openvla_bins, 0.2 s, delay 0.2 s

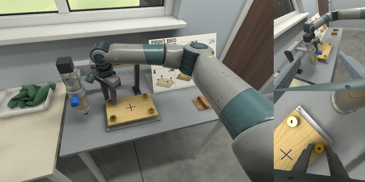R -133 45 683, -1 72 70, -79 -43 43, 41. L -384 4 256, 71 -7 71, 62 55 -56, 110. Base. Head -14 44. Camera 573, 0 -72 -70

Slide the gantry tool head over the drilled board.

136 122 108 130 140 153 83 128 128 128 128 128 128 219 128 128 128 128 128
